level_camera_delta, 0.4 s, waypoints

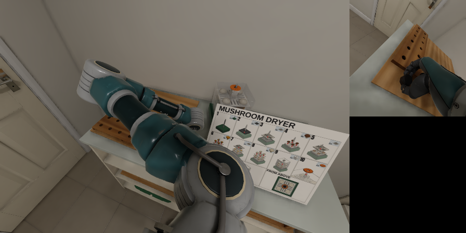R -27 564 378, 0 100 0, -92 0 39, 28, tips 15 26 124, 24 68 125, 6 70 125, -10 40 61, -21 39 55. Base. Head -68 45. Camera 612, 0 71 70, 100 0 0

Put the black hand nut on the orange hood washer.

R500478499500500501485t501518495i499490498m500490497r500500497l500501497 B500500500
